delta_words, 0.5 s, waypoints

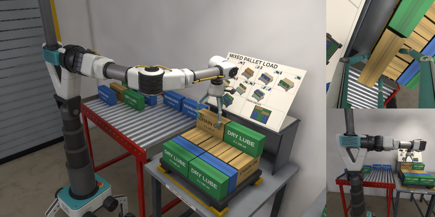R 253 661 1159, -1 100 4, -75 2 -66, 108, tips 0 -42 204, 61 35 199, -60 34 199. Base. Camera 1674, 0 46 89, 100 0 0

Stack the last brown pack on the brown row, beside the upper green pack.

R left 12 up 45 away 5 close 7t500485495i489494500m510494500
